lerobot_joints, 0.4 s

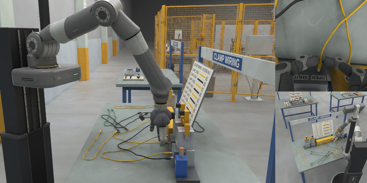R joints 7 63 24 95 -47 33 -85, 605 139 900, 0 8 -100, -44 89 7, 12, tips 0 -19 158, 30 124 157, 0 17 160, -30 124 157. Torso joints 969. Base. Camera 933 -948 1409, -37 90 -22, 92 38 0
{"j1.pos": 6.7, "j2.pos": 63.4, "j3.pos": 24.4, "j4.pos": 95.2, "j5.pos": -46.6, "j6.pos": 32.9, "j7.pos": -85.4, "grip.pos": 8, "thumb_x.pos": 0.0, "thumb_y.pos": -18.8, "thumb_z.pos": 157.9, "index_x.pos": 30.3, "index_y.pos": 124.4, "index_z.pos": 157.1, "middle_x.pos": 0.0, "middle_y.pos": 16.8, "middle_z.pos": 160.3, "ring_x.pos": -30.3, "ring_y.pos": 124.0, "ring_z.pos": 157.5, "t1.pos": 969.4, "forward.pos": 0.0, "left.pos": 0.0, "turn_left.pos": 0.0}

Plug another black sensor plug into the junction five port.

{"j1.pos": 6.8, "j2.pos": 62.2, "j3.pos": 24.5, "j4.pos": 96.6, "j5.pos": -46.4, "j6.pos": 32.7, "j7.pos": -85.0, "grip.pos": 8, "thumb_x.pos": 0.0, "thumb_y.pos": -19.3, "thumb_z.pos": 158.2, "index_x.pos": 30.3, "index_y.pos": 124.8, "index_z.pos": 156.7, "middle_x.pos": 0.0, "middle_y.pos": 16.6, "middle_z.pos": 160.3, "ring_x.pos": -30.3, "ring_y.pos": 124.7, "ring_z.pos": 156.7, "t1.pos": 969.6, "forward.pos": 0.1, "left.pos": 0.0, "turn_left.pos": 0.0}
